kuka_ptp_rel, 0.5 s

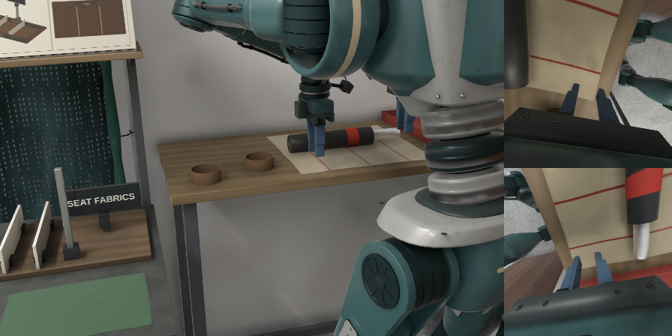R joints 99 51 -119 119 -95 68 -11, 379 -207 75, 0 0 -100, 98 -18 0, 26. L joints 94 16 -115 101 -90 65 -16, 397 27 50, -1 -1 -100, -98 17 1, 33. Torso joints 447. Base. Camera -662 630 427, 87 -36 -33, -40 -92 -4

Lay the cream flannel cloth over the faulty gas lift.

R: PTP_REL {A1 -2.47, A2 3.35, A3 -4.93, A4 3.02, A5 -6.89, A6 -4.13, A7 1.78}
L: PTP_REL {A1 -0.67, A2 -0.54, A3 -0.20, A4 -1.18, A5 -0.24, A6 -0.32, A7 -0.44}
L: GRIP(25.6)
